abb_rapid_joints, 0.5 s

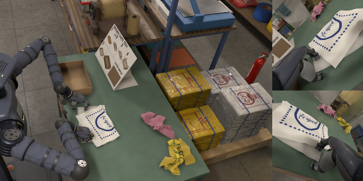R joints 75 38 -101 134 30 -93 105, 421 -102 856, 3 1 -100, 99 -11 3, 48, tips 15 16 125, 24 78 125, 7 79 125, -10 40 66, -21 39 60. L joints 95 45 -120 130 32 -63 96, 455 127 855, 3 -3 -100, -99 17 -4, 48, tips 15 -15 124, 24 -78 126, 6 -78 125, -10 -40 67, -22 -39 60. Torso joints 658. Base. Camera 226 -1037 2270, 33 62 -72, 93 -36 11
T_ROB_R: MoveAbsJ [75.4,38.3,-100.6,133.6,30.3,-93.4,105.1], vmax, fine, tool0;
T_ROB_R: g_MoveTo 47.5;
T_ROB_R: Set_thumb [14.9,15.8,124.7];
T_ROB_R: Set_index [23.8,78.0,125.2];
T_ROB_R: Set_middle [6.6,78.6,125.4];
T_ROB_R: Set_ring [-9.9,40.2,65.9];
T_ROB_R: Set_little [-21.3,38.7,60.0];
T_ROB_L: MoveAbsJ [95.1,45.4,-120.4,130.0,31.9,-63.5,96.2], vmax, fine, tool0;
T_ROB_L: g_MoveTo 47.9;
T_ROB_L: Set_thumb [14.6,-15.5,124.3];
T_ROB_L: Set_index [24.0,-78.3,125.6];
T_ROB_L: Set_middle [6.2,-78.4,125.2];
T_ROB_L: Set_ring [-9.8,-40.2,66.5];
T_ROB_L: Set_little [-21.5,-39.2,59.9];
Set_torso [658.0];
Set_base [0.0,0.0,0.0];

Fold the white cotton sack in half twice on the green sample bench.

T_ROB_R: MoveAbsJ [75.2,38.2,-100.9,133.3,30.0,-93.1,104.9], vmax, fine, tool0;
T_ROB_R: g_MoveTo 30.8;
T_ROB_R: Set_thumb [14.6,23.6,124.8];
T_ROB_R: Set_index [23.8,69.8,125.2];
T_ROB_R: Set_middle [6.5,68.4,125.4];
T_ROB_R: Set_ring [-10.0,40.4,65.8];
T_ROB_R: Set_little [-21.0,38.7,60.1];
T_ROB_L: MoveAbsJ [94.7,45.3,-120.5,129.7,31.4,-63.4,96.4], vmax, fine, tool0;
T_ROB_L: g_MoveTo 31.6;
T_ROB_L: Set_thumb [15.6,-20.5,124.3];
T_ROB_L: Set_index [24.0,-66.0,125.6];
T_ROB_L: Set_middle [6.2,-68.3,125.2];
T_ROB_L: Set_ring [-9.9,-40.1,66.9];
T_ROB_L: Set_little [-21.4,-39.2,60.0];
